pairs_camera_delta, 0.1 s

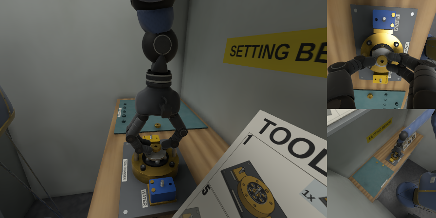R -20 109 411, -5 93 36, -98 3 -20, 26, tips 0 -25 159, 15 23 160, -15 24 161. Camera 328, 5 -93 -37

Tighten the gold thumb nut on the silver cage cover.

position x=+0 y=+0 z=+0 rotation rx=+1.2 ry=-22.4 rz=-8.7 grip=+1 thumb thumb_x=+0 thumb_y=+0 thumb_z=+0 index index_x=+0 index_y=+0 index_z=+0 middle middle_x=+0 middle_y=+0 middle_z=+0
